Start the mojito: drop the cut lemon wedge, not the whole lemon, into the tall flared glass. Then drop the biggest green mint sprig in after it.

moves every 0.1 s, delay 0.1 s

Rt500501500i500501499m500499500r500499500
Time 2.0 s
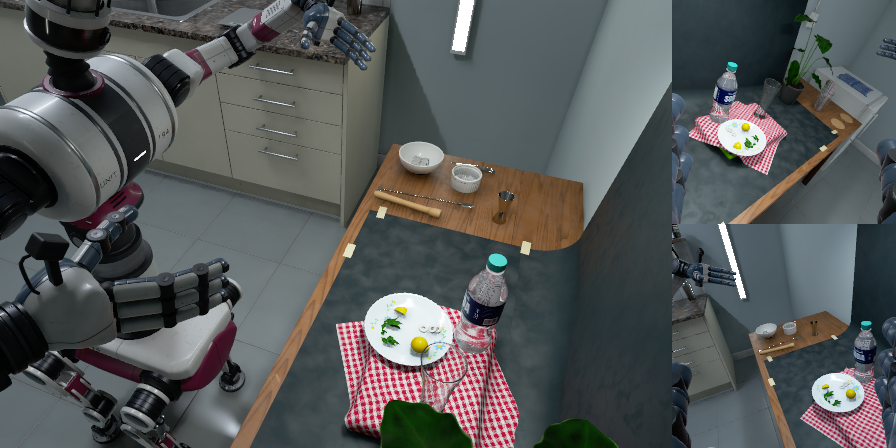C542 R455594344560511579578510439126t500425645i523574647m500574647r477574647e346610320 L502605509529518406411469467126t500576645i523426647m500426647r477426647e428639597

Rt500495497i500513494m500498500r500498500
Rt500508503i500513493m500486504r500486504
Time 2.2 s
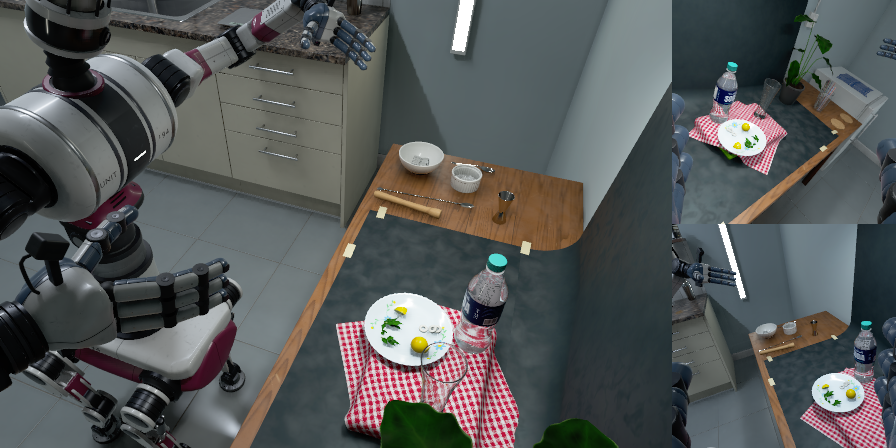C542 R455594344560511579578510439126t500425645i523574646m500573647r477573647e346610320 L502605509529518406411469467126t500576645i523426647m500426647r477426647e428639597

Rt500512504i500513493m500486504r500486504
Ri500513492m500486504r500486504
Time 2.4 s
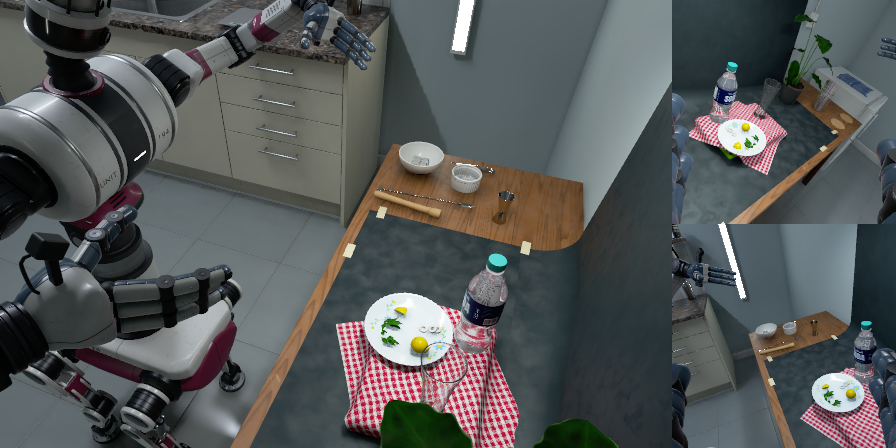C542 R455594344560511579578510439123t500426645i523584642m500566649r477566649e346610320 L502605509529519406411469467126t500576645i523426647m500426647r477426647e428639597

Rt500509503i500513492m500486503r500486503
Rt500507502i500511492m500485502r500485502
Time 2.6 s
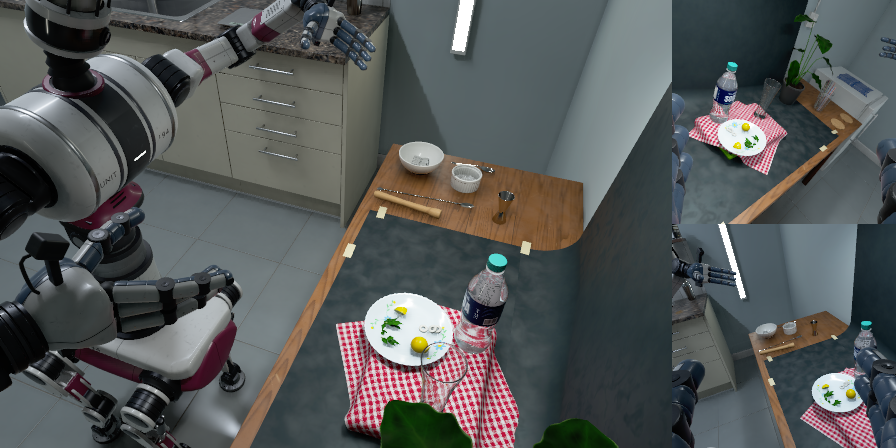C542 R455594344560511579578510439107t500434648i523592637m500558651r477558651e346610320 L502605509529519406411469467126t500576645i523426647m500426647r477426647e428639597

Rt500506501i500508493m500485501r500485501
Rm500485501r500485501
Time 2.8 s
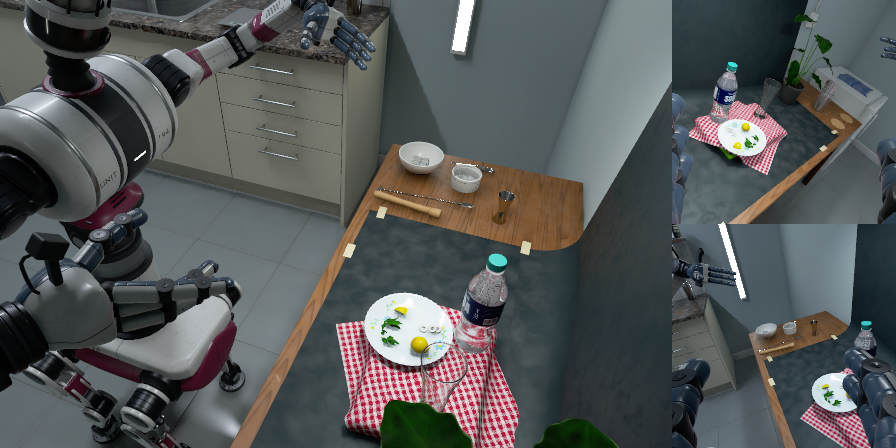C542 R455594344560511579578510439094t500437649i523598633m500549652r477549652e346610320 L502605509529519406411469467126t500576645i523426647m500426647r477426647e428639597

Rt500504500m500485500r500485500
Rt500505500i500502499m500486499r500486499
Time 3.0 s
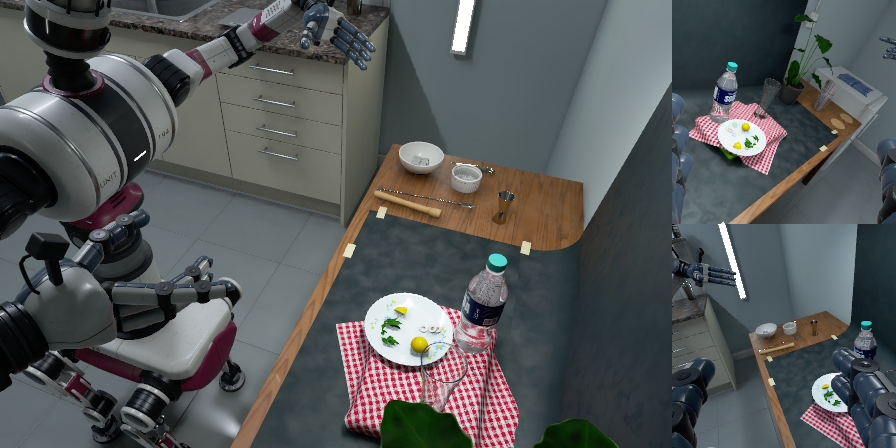C542 R455594344560511579578510439083t500440650i523601630m500540653r477540653e346610320 L502605509529519406411469467126t500576645i523426647m500426647r477426647e428639597

Rt500506501m500486499r500486499
Rt500506500m500486498r500486498
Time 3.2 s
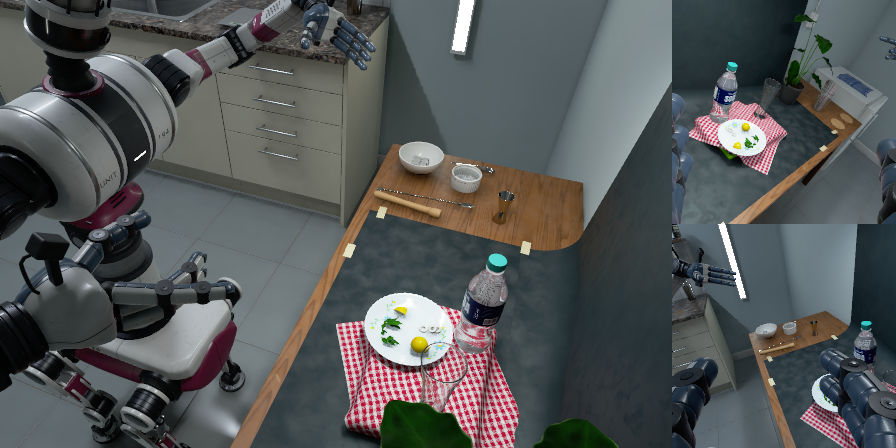C542 R455594344560511579578510439071t500443650i523603628m500532652r477532652e346610320 L502605509529519406411469467126t500576645i523426647m500426647r477426647e428639597

Rt500506500m500486498r500486498
Ri500500499m500486497r500486497
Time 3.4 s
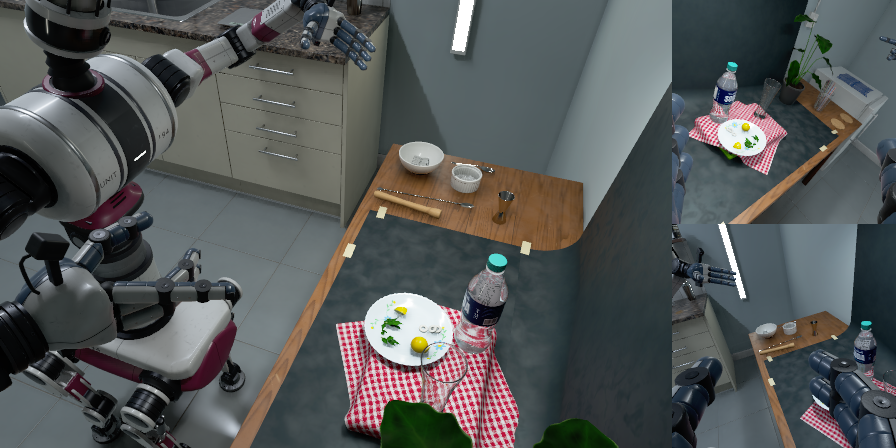C542 R455594344560511579578510439060t500446650i523603629m500523651r477523651e346610320 L502605509529519406411469467126t500576645i523426647m500426647r477426647e428639597

Rt500506499i500501499m500488496r500486496e501507498
Rt500506499i500502498m500491497r500487496e502512497
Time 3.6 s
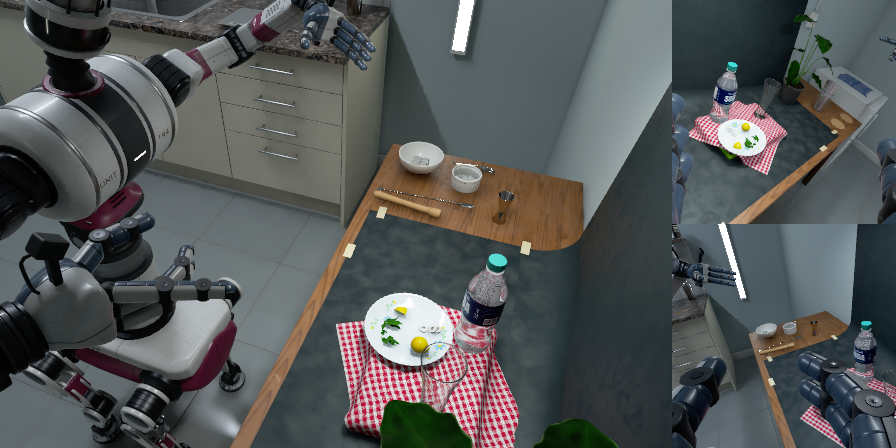C542 R455594344560511579578510439049t500449650i523602630m500515650r477515650e346610320 L502605509529519406411469467126t500576645i523426647m500426647r477426647e428639597

Rt500507499i500504496m500495498r500487495e503512497
Rt500508498i500503497r500487494e504511498 Le501502499
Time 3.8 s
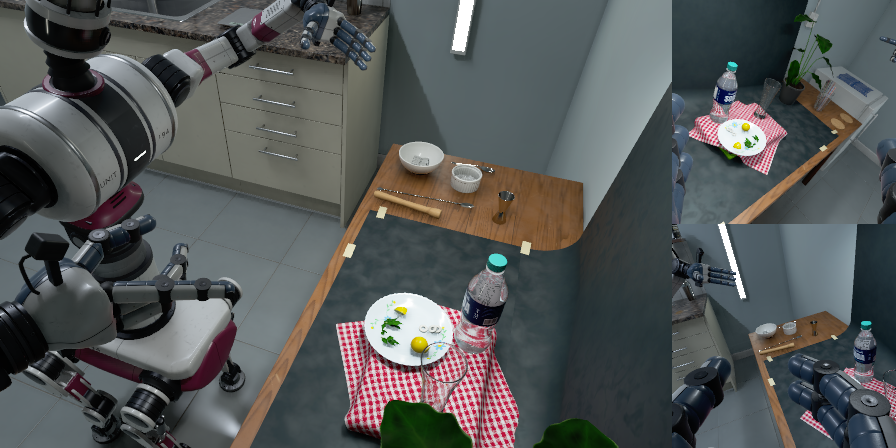C542 R454594344561511579578510439040t500453649i523602629m500510648r477507647e347613320 L502605509529519406411469467126t500576645i523426647m500426647r477426647e428639597

Rt500509498r500488494e504511498 Le501501499
Rt500509497r500488493
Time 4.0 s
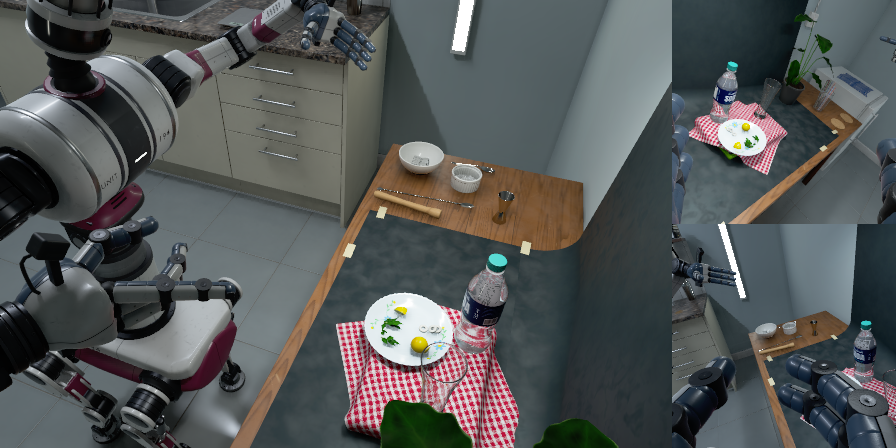C542 R455594344560511579578510439034t500457648i523603629m500509647r477499643e348615319 L502605509529519406411469467126t500576645i523426647m500426647r477426647e429640597

Rt500508497r500488493e503509498 Le500500499
Rt500506498r500491494e504511499
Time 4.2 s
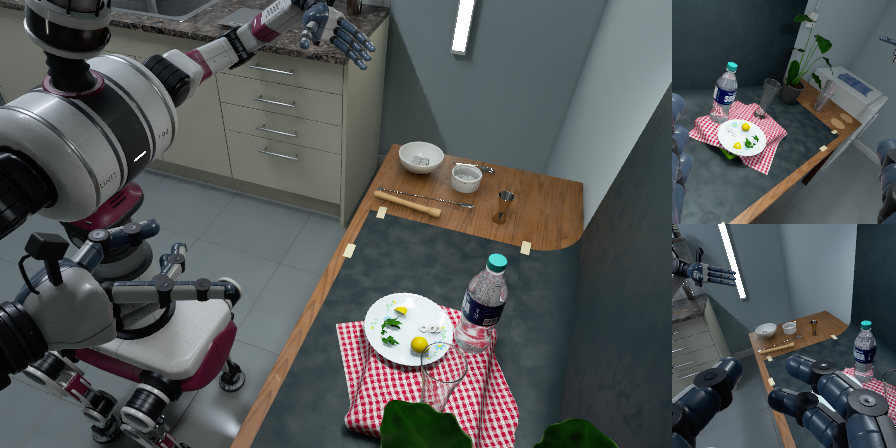C542 R454594344560511579578509439029t500463647i523603629m500509647r477492640e348616319 L501605509529519406411469467126t500576645i523426647m500426647r477426647e429640597

Rr500494495e504510499
R504506505500502501500r500496495
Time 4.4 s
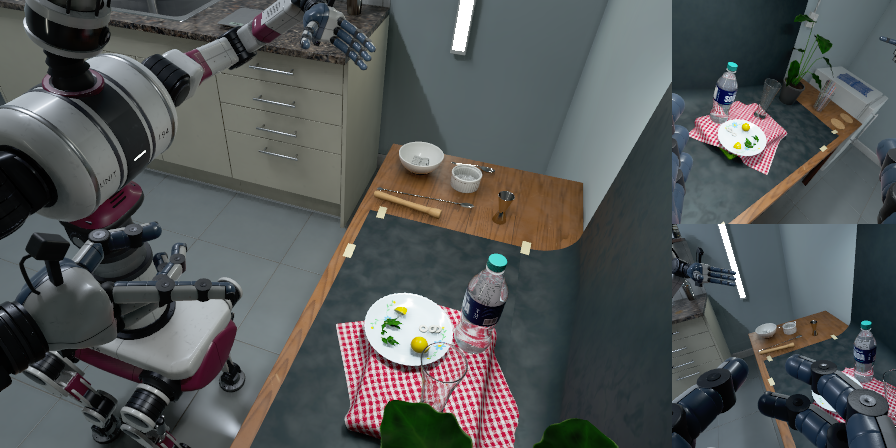C542 R455594344561511579578510438025t500466645i523603629m500509647r477487636e349619319 L502605509529519406411469467126t500576645i523426647m500426647r477426647e429640597

R512515513499505503500r500497496
R520524520499509505500r500498496
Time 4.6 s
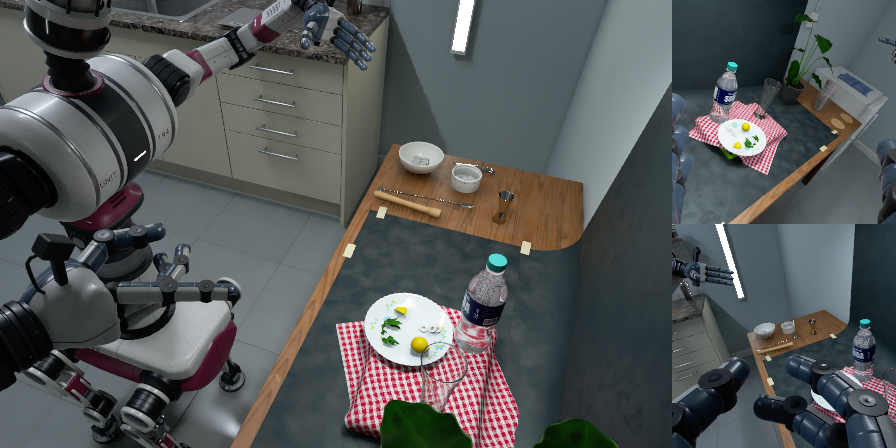C542 R456596346562512578577510437024t500467645i523603629m500509647r477484633e349620319 L502605509529519406411469467126t500576645i523426647m500426647r477426647e429640597

R525531525499511507500r500498496
R527535528498512508500r500498496
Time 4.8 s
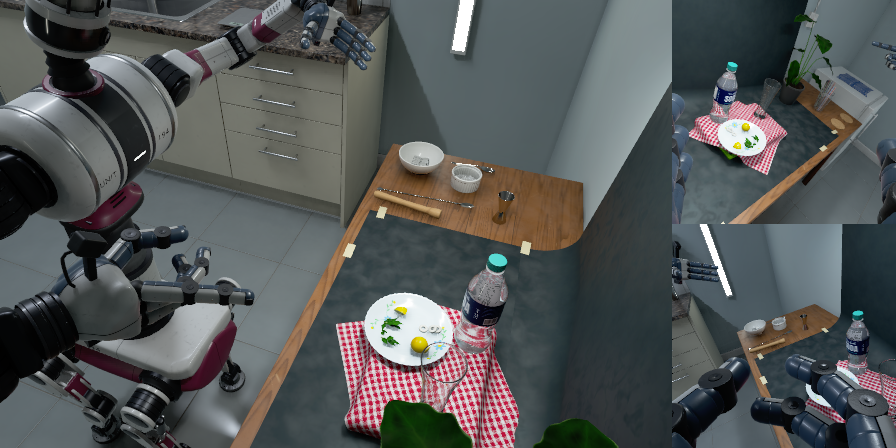C542 R461602350567516573572513432024t500467645i523603629m500509647r477483631e349621319 L502605509529519406411469467126t500576645i523426647m500426647r477426647e429640597

R528536529498513508500r500498496e505503499
R528536529498514508500r500498496e510502499 Le498497501
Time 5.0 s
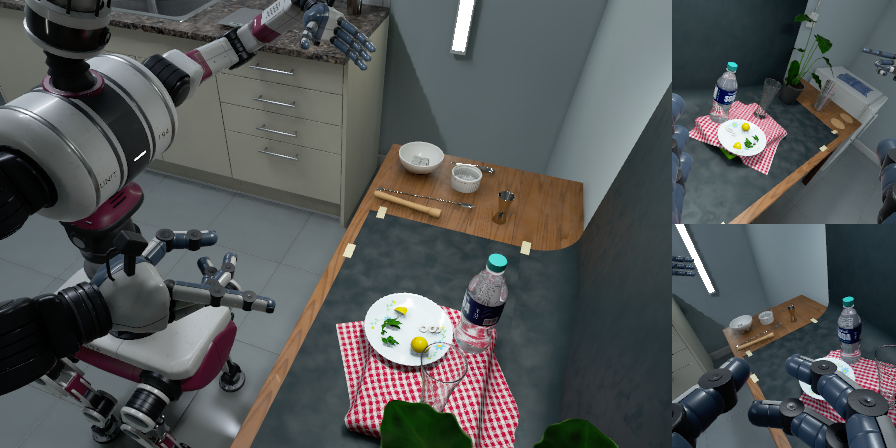C542 R467609356572521567565516426024t500467645i523603629m500508647r477482628e349621318 L502605509529519406411469467126t500576645i523426647m500426647r477426647e429640597

R529537528498514508500r500498496
R528535529498513507500r500498496
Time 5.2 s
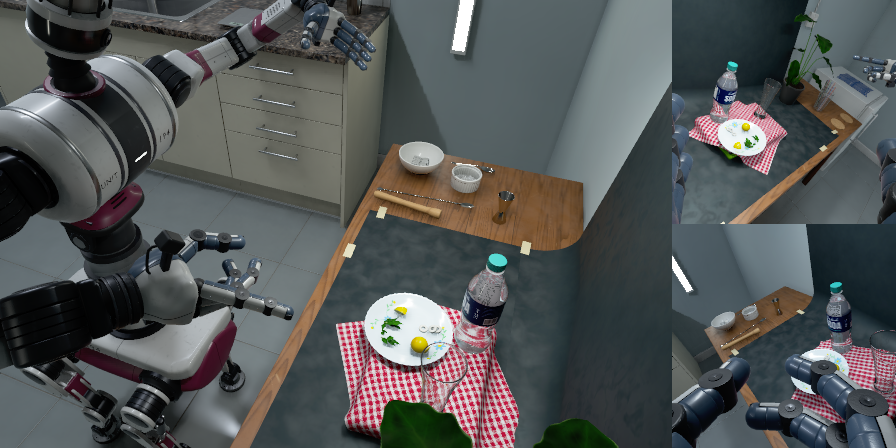C542 R473617362576526559556519419024t500467645i523603629m500508647r477481626e351622318 L502605509529519406411469467126t500576645i523426647m500426647r477426647e429640597

R528536529498513508500r500499496
R529536529498514508500r500499496e531482503
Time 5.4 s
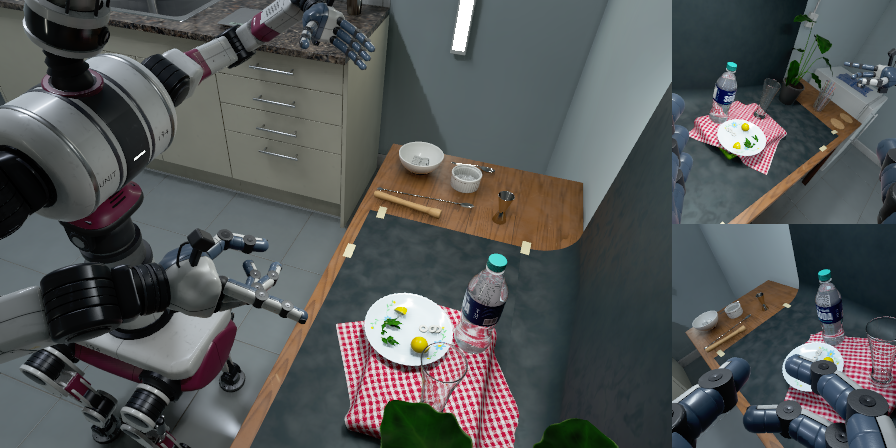C542 R479625368580531552548521414024t500467645i523603629m500508647r477480623e355620318 L501605509529519406411469467126t500576645i523426647m500426647r477426647e428639597

R529535529498514508500r500499496e537481505
R528535529498513508500r500499496e543486507
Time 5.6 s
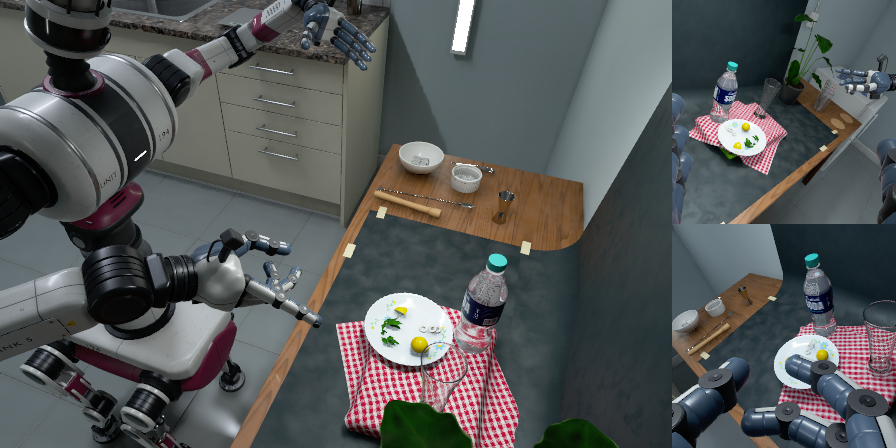C542 R485632374582536543538522410024t500467645i523603629m500508647r477479621e361617319 L502605509529519406411469467126t500576645i523426647m500426647r477426647e428639597

R529535529498513508500r500499496
R530536529498514507500r500499496
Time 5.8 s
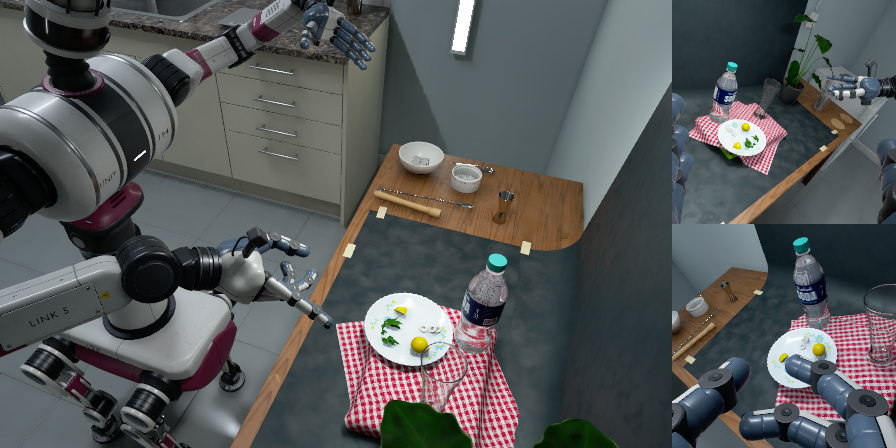C542 R491640380584542536529523407024t500467645i523603629m500508647r477478618e370614320 L501605509529519406411469467126t500576645i523426647m500426647r477426647e428639597

R530535529498514507500r500499496
R530534528498514507500r500500496e556517519
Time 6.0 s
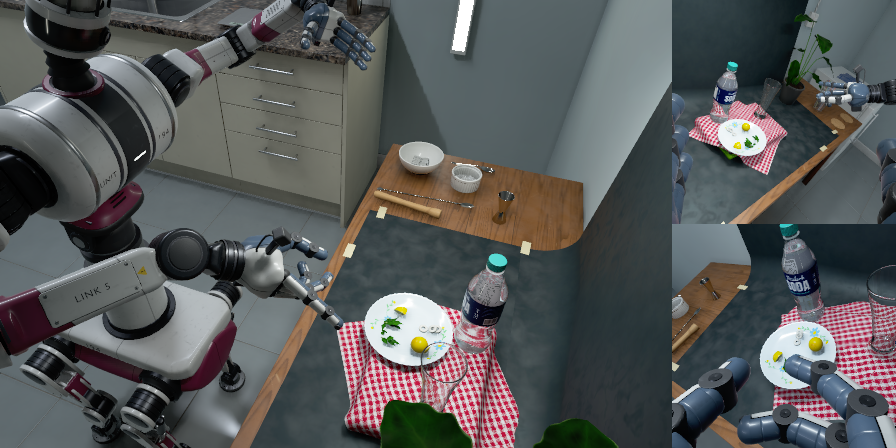C542 R497648386584546527518523404024t500467645i523603629m500508647r477478616e381614322 L502605509529519406411469467126t500576645i523426647m500426647r477426647e428639597

R530535528498514507500r500500496e556530523
R530536529498514507500r500500496e555540528
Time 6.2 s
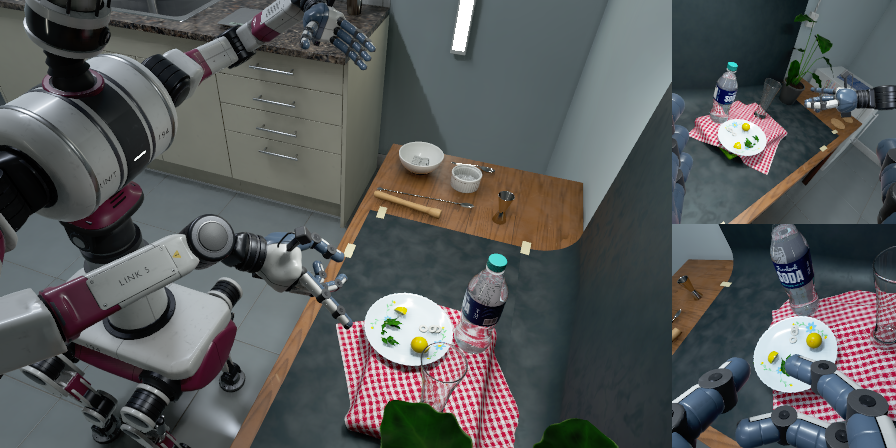C542 R503655392584551519508522403024t500467645i523603629m500508647r477477613e393617326 L501605509529519406411469467126t500576645i523426647m500426647r477426647e428639597

R530536529498514508500r500500496e553544534
R529536529498514508500r500500496e549546540
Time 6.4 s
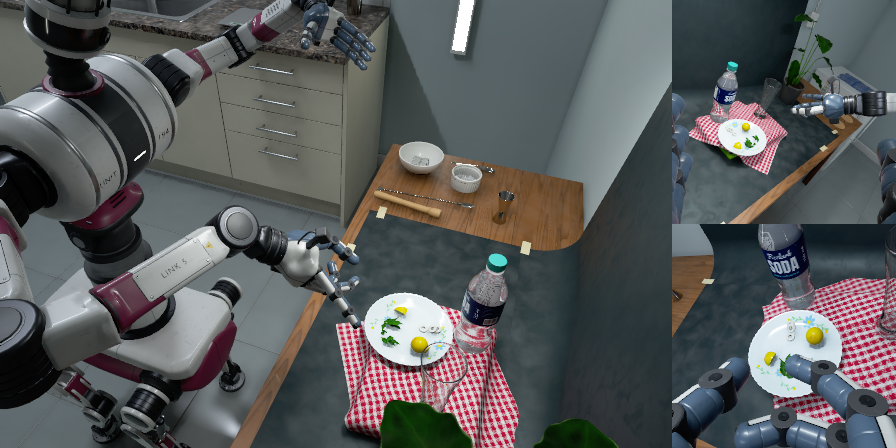C542 R510662398582556510498521402024t500467645i523603629m500508647r477477610e405625332 L502605509529519406411469467126t500576645i523426647m500426647r477426647e428639597

R529538529498514507500r500500496e544539545
R528539528498514507500r500500496e540526548
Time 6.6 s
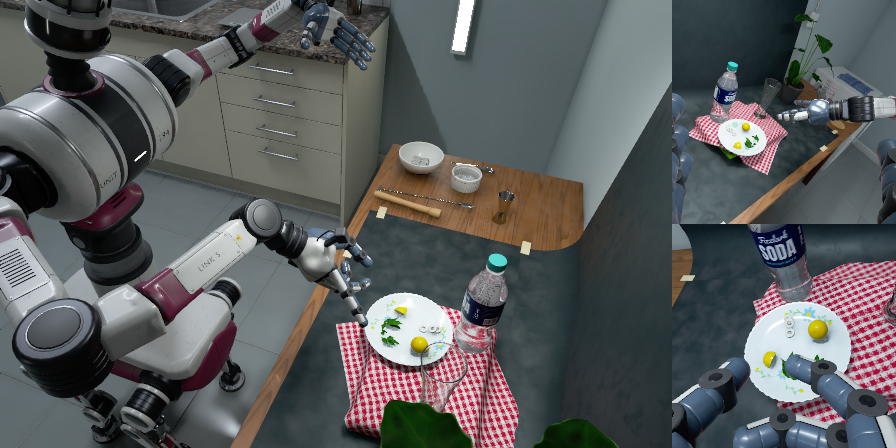C542 R516670403579561502487520403024t500467645i523603629m500508647r477477608e415634340 L502605509529519406411469467126t500576645i523426647m500426647r477426647e428639597

R527539527498513507500r500500496e536521551
R524539524498513507500r500500496e529524550
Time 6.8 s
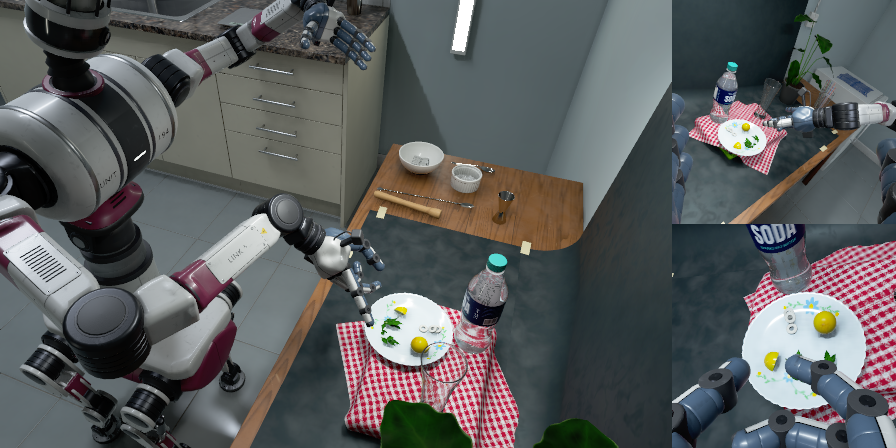C542 R522678409576565494477518404024t500467645i523603629m500508647r477477605e423640350 L501605509529519406411469467126t500576645i523426647m500426647r477426647e428639597

R520538519498512507500r500500496e522526548
R513533513498510506500r500500496e514523538
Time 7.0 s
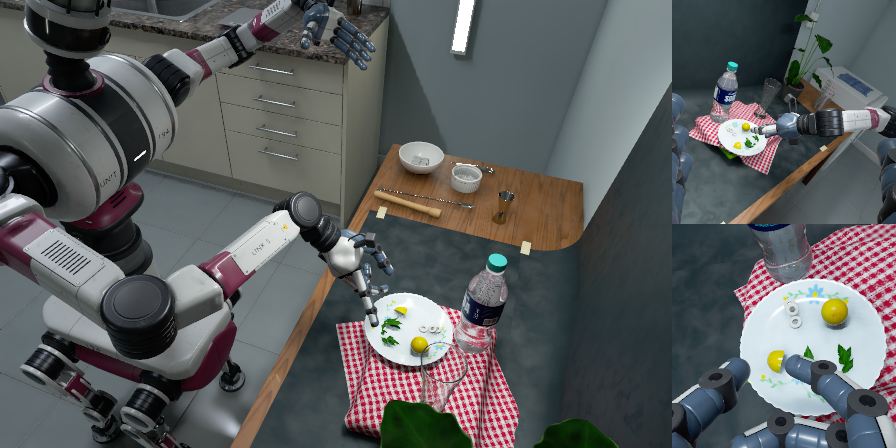C542 R527687414571569487468516407024t500467645i523603629m500508647r477477603e430645360 L502605509529519406411469467126t500576645i523426647m500426647r477426647e428639597

R507528507498507504500r500501496e507519527
R502519502499505502500r500501496e503513515
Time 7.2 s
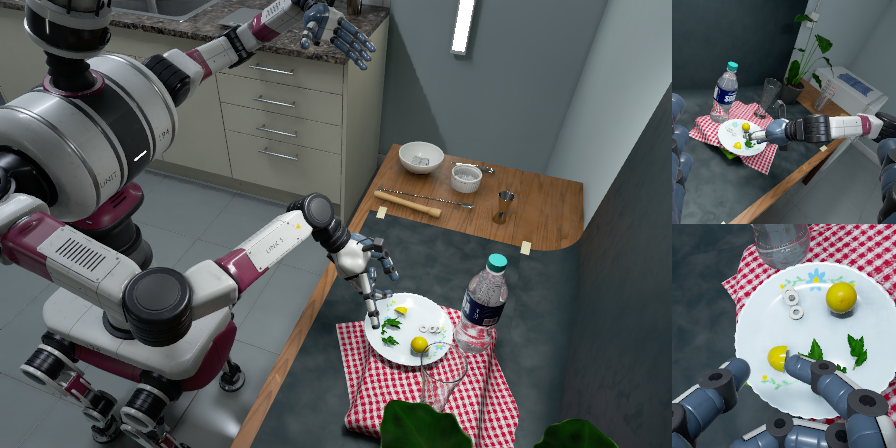C542 R529693416567572482461513409024t500467645i523603629m500508647r477478601e433650369 L502605509529519406411469467126t500576645i523426647m500426647r477426647e428639597

hold
R500502500
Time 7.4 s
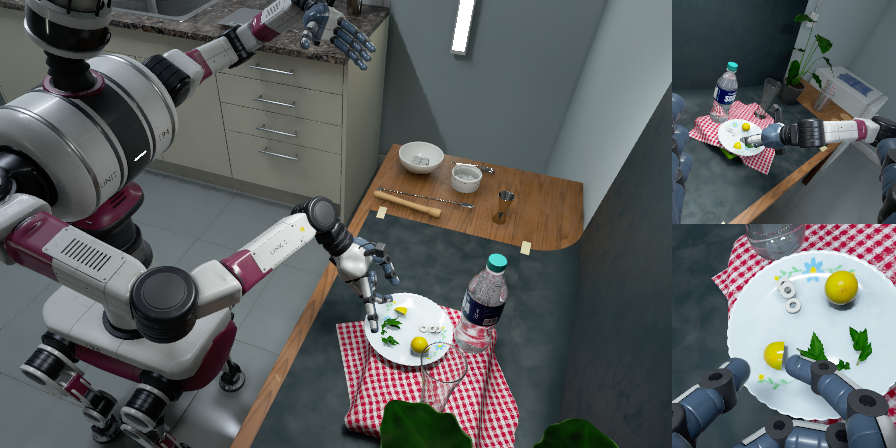C542 R529697416566573480458512410024t500467645i523603629m500508647r477478598e434653372 L502605509529519406411469467126t500576645i523426647m500426647r477426647e428639597

hold
R500500500t500502500
Rt500503500
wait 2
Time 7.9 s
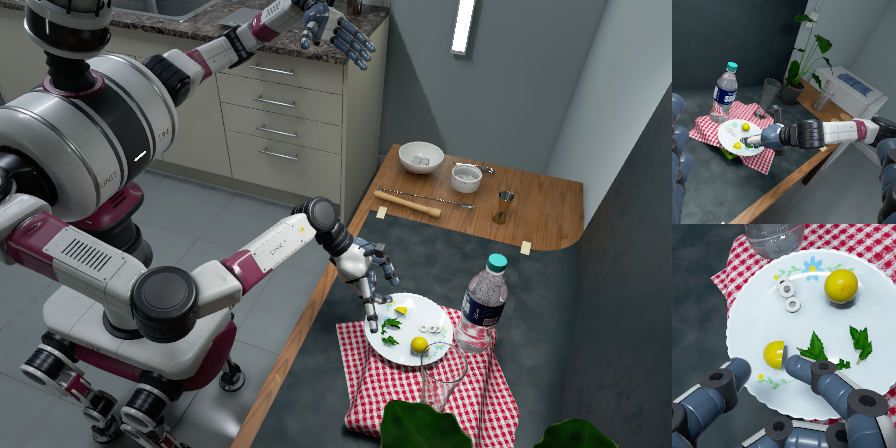C542 R529697416566572479458512410023t500469645i523603629m500508647r477478597e434653373 L502605509529519406411469467126t500576645i523426647m500426647r477426647e428639597

hold
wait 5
R509508499
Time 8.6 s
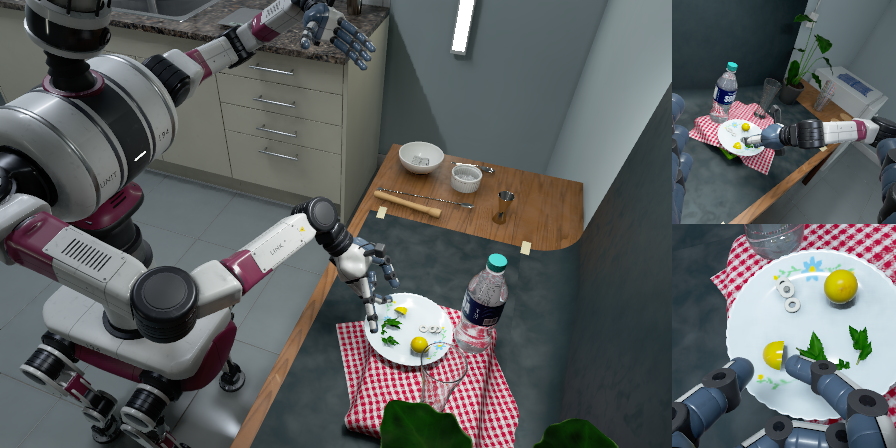C542 R529697416566572479458512410021t500470645i523603629m500508647r477478597e434653373 L502605509529519406411469467126t500576645i523426647m500426647r477426647e428639597

R516516497
R517520497
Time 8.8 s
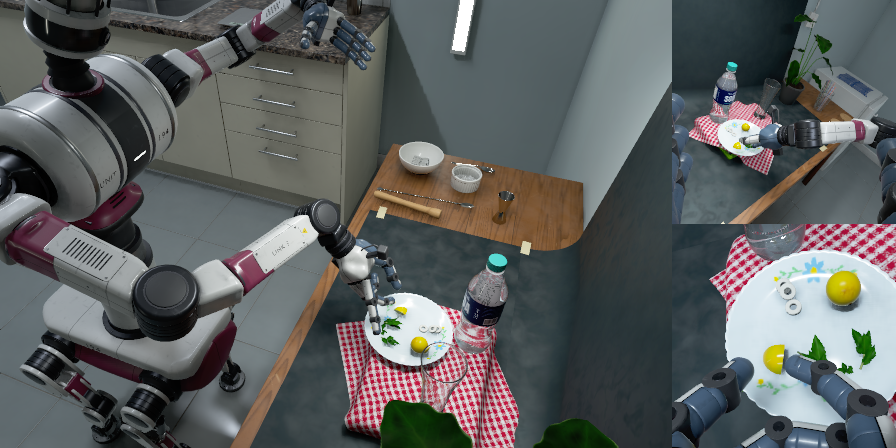C542 R531699416566572479458512410021t500470645i523603629m500508647r477478597e434653374 L501605509529519406411469467126t500576645i523426647m500426647r477426647e428639597

R514520498
R508519499
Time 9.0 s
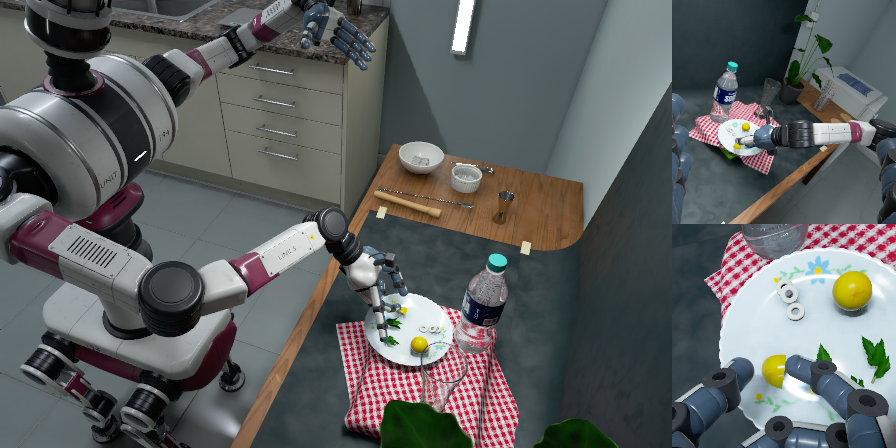C542 R535703415566573479458512410021t500470645i523603629m500508647r477478597e435654376 L502605509529519406411469467126t500576645i523426647m500426647r477426647e428639597

R503517500
R500513499499500500500
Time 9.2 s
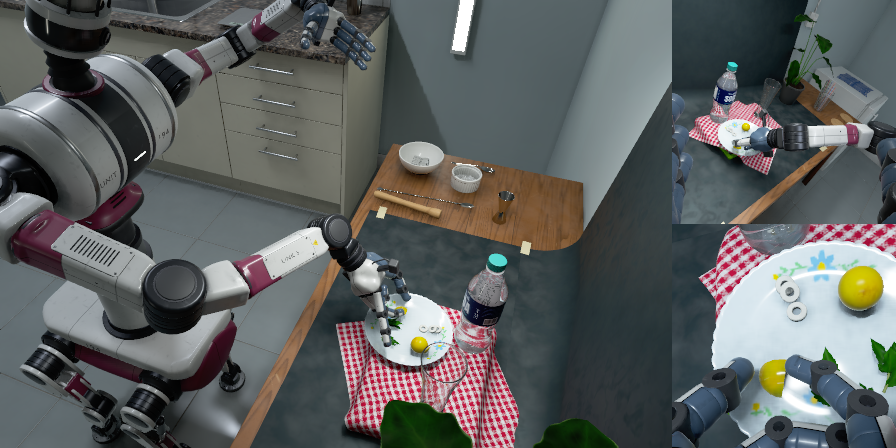C542 R536707415566573479458512410021t500470645i523603629m500508647r477478597e435656379 L502605509529519406411469467126t500576645i523426647m500426647r477426647e428639597

R499509498497500501500
hold
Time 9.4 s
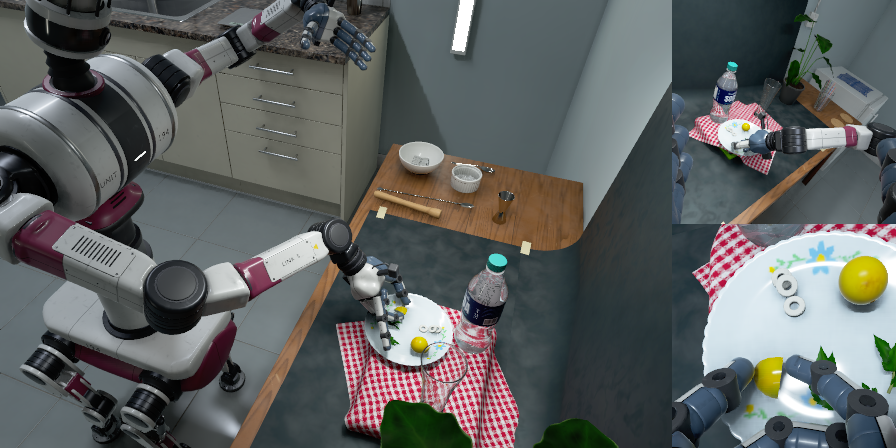C542 R536710415566572479458511410021t500470645i523603629m500508647r477478597e435657379 L502605509529519406411469467126t500576645i523426647m500426647r477426647e428639597

hold
R500500499
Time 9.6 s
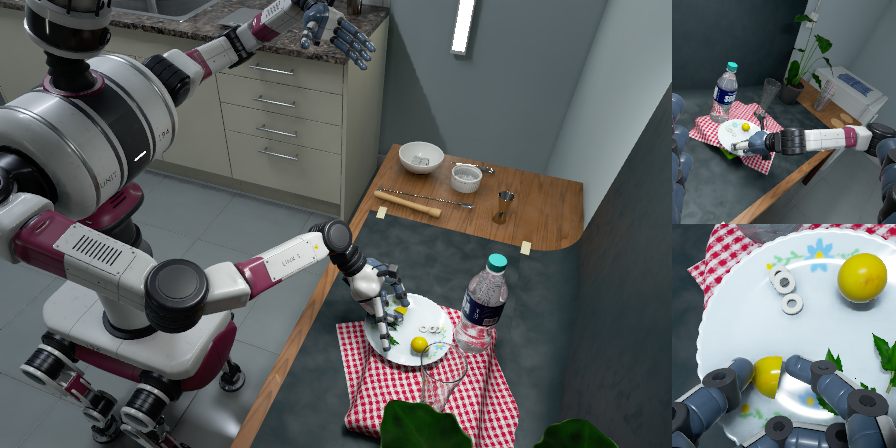C542 R536710414565573477458509410021t500470645i523603629m500508647r477478597e435657380 L502605509529519406411469467126t500576645i523426647m500426647r477426647e428639597

hold
hold
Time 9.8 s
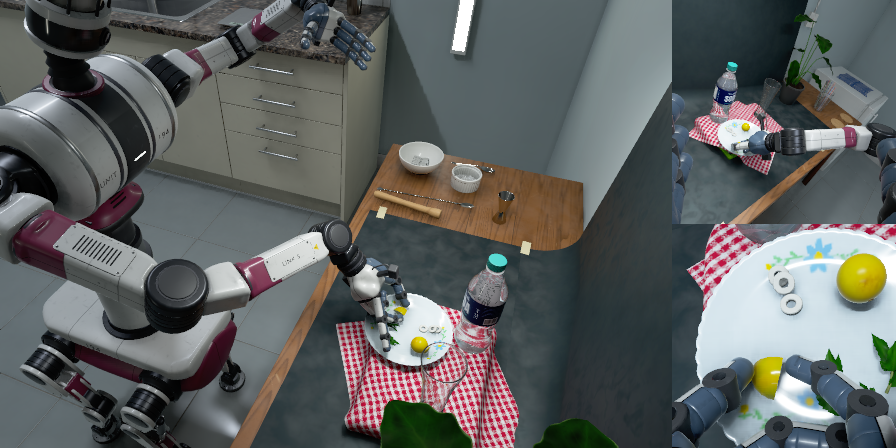C542 R536710414565573477458509410021t500470645i523603629m500508647r477478597e435657380 L502605509529519406411469467126t500576645i523426647m500426647r477426647e428639597

hold
R500500501500503500500e499505504
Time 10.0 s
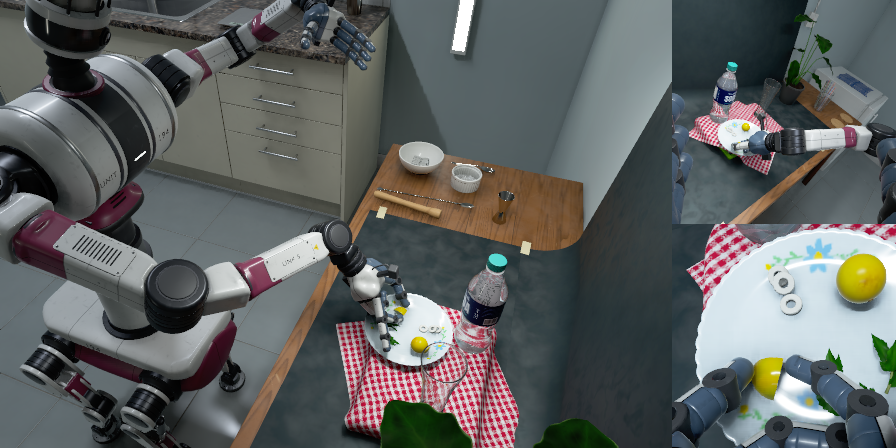C542 R536710414565573477458509410021t500470645i523603629m500508647r477478597e435657380 L502605509529519406411469467126t500576645i523426647m500426647r477426647e428639597

R499500502501506499500e499508508
R499501503502507499500e498511510
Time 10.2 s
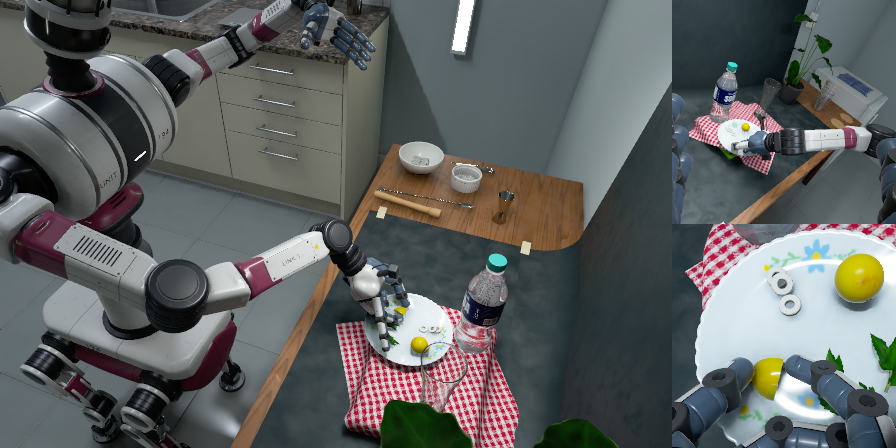C542 R536710414565572476456510411021t500470645i523603629m500508647r477478597e435658381 L502605509529519406411469467126t500576645i523426647m500426647r477426647e428639597

R499500502502507499500e497512511
hold
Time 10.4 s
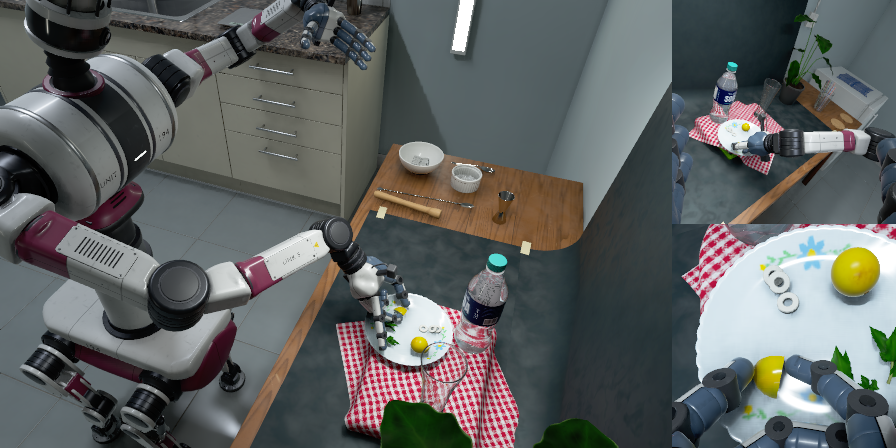C542 R536710415564572474451512413021t500470645i523603629m500508647r477478597e435660383 L501605509529519406411469467126t500576645i523426647m500426647r477426647e428639597

hold
hold
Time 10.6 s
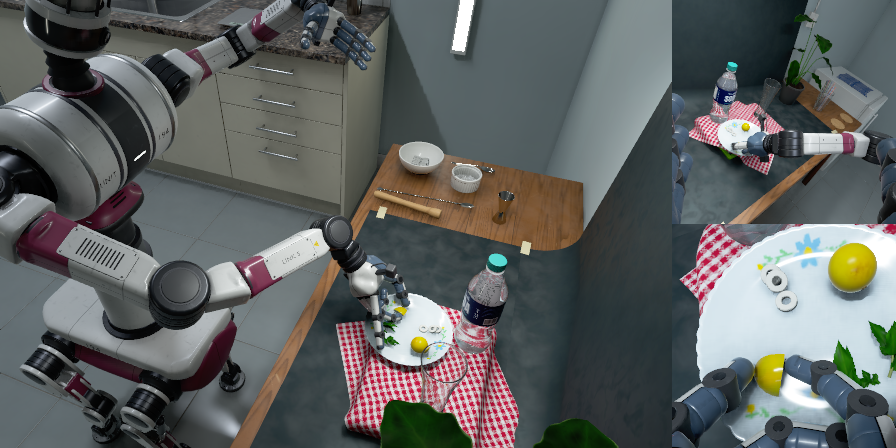C542 R536710415563572473449512415021t500470645i523603629m500508647r477478597e434662384 L502605509529519406411469467126t500576645i523426647m500426647r477426647e428639597

hold
Rt500506499
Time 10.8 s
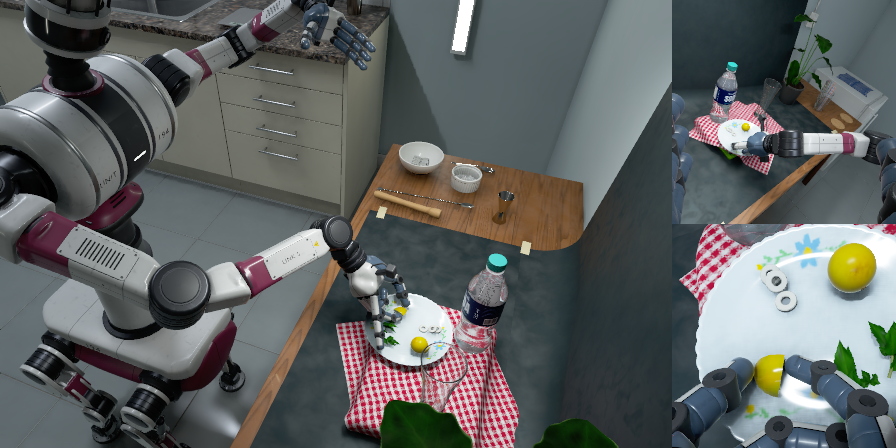C542 R536710415563572473449512415021t500470645i523603629m500508647r477478597e434662385 L502605509529519406411469467126t500576645i523426647m500426647r477426647e428639597

Rt500509501
hold
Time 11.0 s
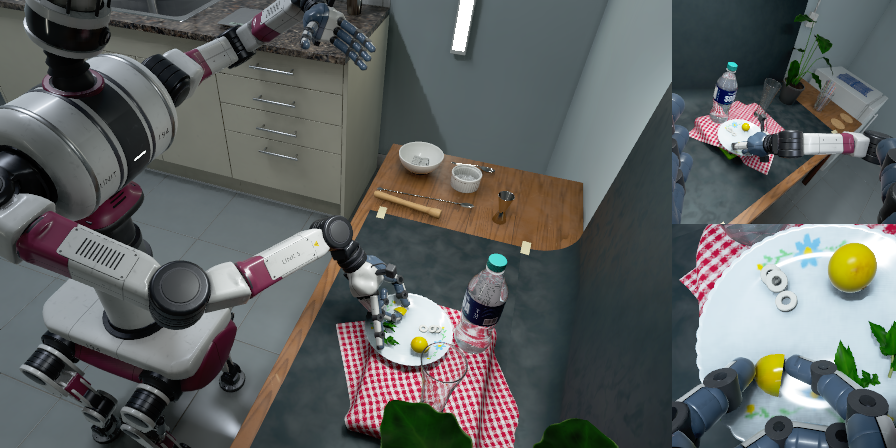C542 R536710415563572473449512415019t500472645i523603629m500508647r477478597e434662385 L502605509529519406411469467126t500576645i523426647m500426647r477426647e428639597

Rt500509501
Rt500511500i500502498
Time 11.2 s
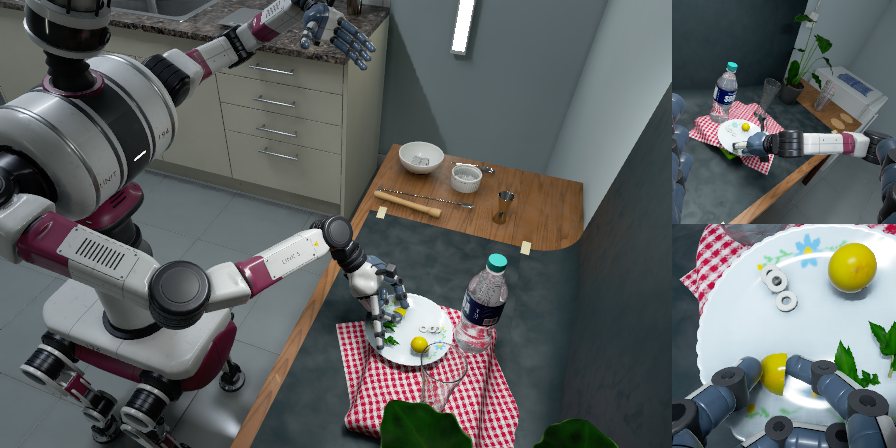C542 R536710415563572473449512415016t500476646i523603629m500509647r477478597e434662385 L502605509529519406411469467126t500576645i523426647m500426647r477426647e428639597

Rt500512499
Rt500511498
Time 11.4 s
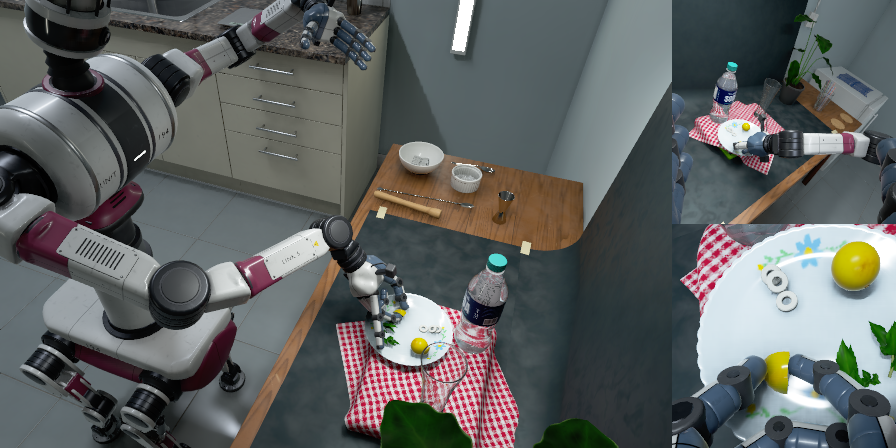C542 R536710415564572473449512415014t500480647i523603628m500511648r477478597e434662384 L501605509529519406411469467126t500576645i523426647m500426647r477426647e428639597

Rt500509498i500502498m500496498
Rm500491496
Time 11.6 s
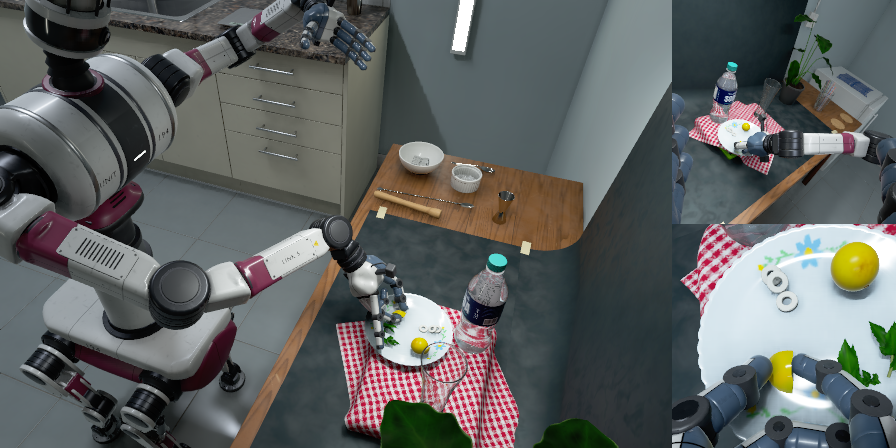C542 R536710415564572473449512415012t500483647i523604628m500513648r477478597e434662384 L501605509529519406411469467126t500576645i523426647m500426647r477426647e428639597

Rm500489496
hold
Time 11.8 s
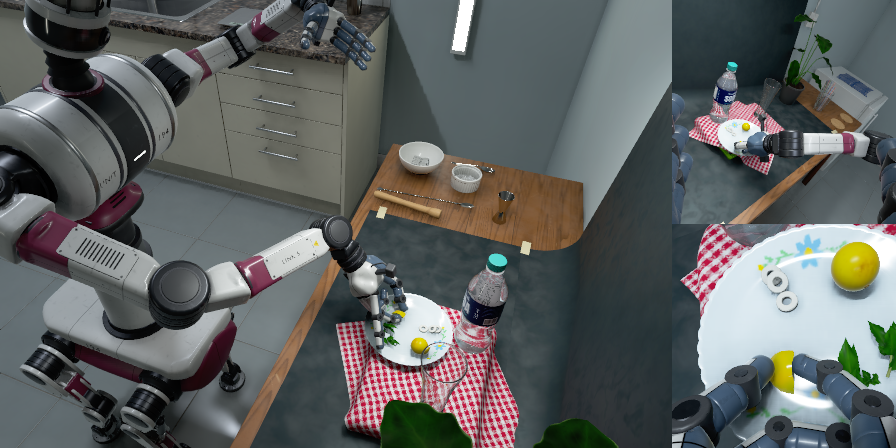C542 R536710415564572473449512415011t500484647i523604628m500512648r477478597e434662384 L501605509529519406411469467126t500576645i523426647m500426647r477426647e428639597

Rm500494498
R500500500m500496498
